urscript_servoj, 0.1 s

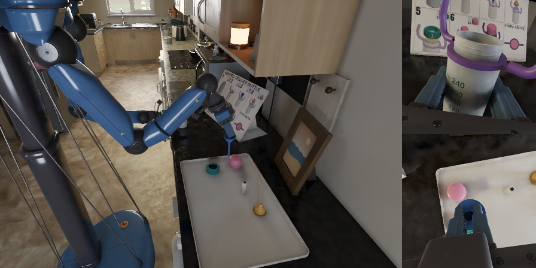R joints 5 21 111 -1 -107 2, 600 -265 217, 43 -6 -90, -14 -99 0, 15. L joints 6 -16 92 122 -16 56, 535 209 62, 99 -14 -9, -14 -99 0, 60. Torso joints 806. Base. Camera 231 -937 682, 29 80 -53, 94 -34 1
servoj([0.0857, 0.3713, 1.9391, -0.0253, -1.8615, 0.0369]) # right
rq_move(215) # right
servoj([0.0981, -0.2749, 1.5989, 2.1279, -0.2772, 0.9725]) # left
rq_move(92) # left
set_torso([0.806])
set_base([0.000, 0.000, 0.0000])

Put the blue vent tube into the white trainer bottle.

servoj([-0.0121, 0.3591, 1.9973, -0.0165, -1.8877, 0.0253]) # right
rq_move(234) # right
servoj([0.0994, -0.2751, 1.5989, 2.1264, -0.2791, 0.9736]) # left
rq_move(117) # left
set_base([0.000, 0.000, -0.0002])
